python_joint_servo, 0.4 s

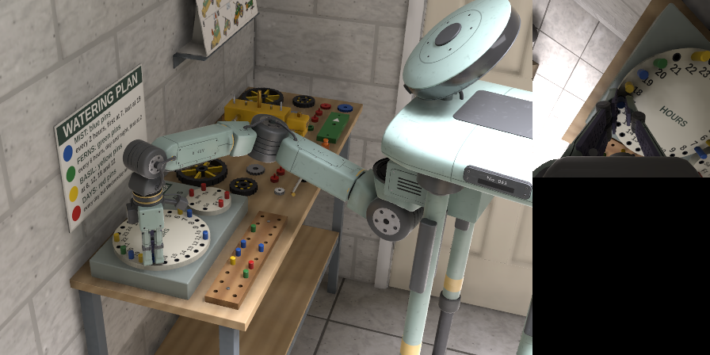R joints 3 104 -81 83 -77 101 -147, 652 365 87, 0 0 -100, 76 -65 0, 10. Torso joints 597. Base. Camera -244 1309 1045, 46 -73 -51, -84 -54 2
arm.servo_j([0.045, 1.815, -1.407, 1.454, -1.344, 1.757, -2.558])
arm.gripper.move(0.010)
torso.move(0.597)
base.move(0.000, 0.000, 0.000)

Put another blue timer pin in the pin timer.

arm.servo_j([0.050, 1.808, -1.411, 1.464, -1.348, 1.751, -2.555])
arm.gripper.move(0.000)
